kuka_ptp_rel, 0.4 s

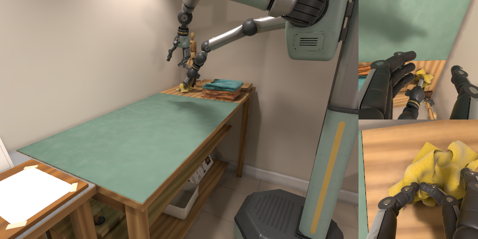R joints 85 14 -119 46 -39 -1 -144, 811 -183 859, 50 4 -87, 7 -100 0, 0, tips 0 -7 146, 23 79 145, 0 9 148, -23 79 145. L joints 109 17 -110 76 -69 12 -22, 677 83 1062, 23 -9 -97, 97 15 22, 65, tips 0 70 145, 23 -13 146, 0 -13 147, -23 -13 146. Torso joints 775. Base. Camera -54 1116 1207, 54 -76 -36, -82 -58 -1

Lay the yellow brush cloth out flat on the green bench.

R: PTP_REL {A1 1.78, A2 0.97, A3 0.50, A4 2.76, A5 -1.42, A6 -0.77, A7 0.78}
R: GRIP(0.6)
R: SET_index({index_x 0.0, index_y -1.1, index_z 0.2})
R: SET_ring({ring_x 0.0, ring_y -2.3, ring_z 1.0})
L: PTP_REL {A1 0.01, A2 0.02, A3 0.01, A4 0.06, A5 -0.01, A6 -0.02, A7 0.03}
